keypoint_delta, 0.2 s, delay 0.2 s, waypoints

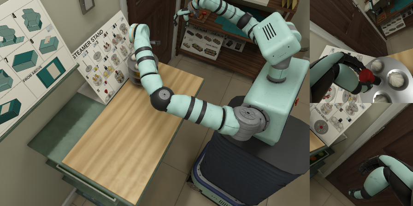R 155 769 1113, 0 100 0, -88 0 47, 43, tips 13 12 104, 20 67 105, 5 68 106. L -55 739 853, -1 100 1, 11 1 -99, 28, tips 13 -20 104, 20 -61 105, 5 -60 105. Base. Camera 1795, 1 81 59, 100 -1 0

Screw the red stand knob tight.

R499500499498499503506500499t500500500i500500500m500499500 L500502502510499493491499503t500504500i500496500m500496500 B500500500
